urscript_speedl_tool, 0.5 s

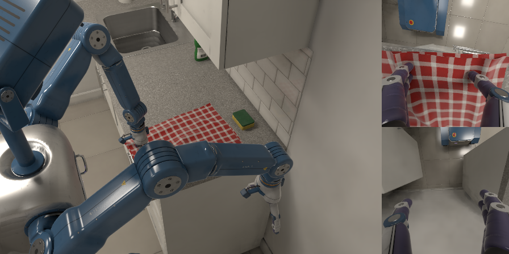R 202 960 581, 0 100 0, -38 0 93, 126, tips 0 -75 146, 12 74 147, -12 74 147. L -226 1167 977, 0 100 -1, -47 1 88, 108, tips 0 53 145, 12 -70 148, -12 -73 147. Camera 2095, -1 72 69, 100 2 0

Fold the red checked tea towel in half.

speedl(in_tool([0.000, 0.000, 0.000, 0.00, 0.00, 0.00]), a=5) # right
rq_move(0) # right
set_thumb([0.000, 0.000, 0.000]) # right
set_index([0.000, 0.000, 0.000]) # right
set_middle([0.000, 0.000, 0.000]) # right
speedl(in_tool([0.002, 0.000, -0.049, 0.00, 0.00, 0.00]), a=5) # left
rq_move(33) # left
set_thumb([0.000, 0.000, 0.000]) # left
set_index([0.000, -0.006, -0.002]) # left
set_middle([0.000, 0.000, 0.000]) # left
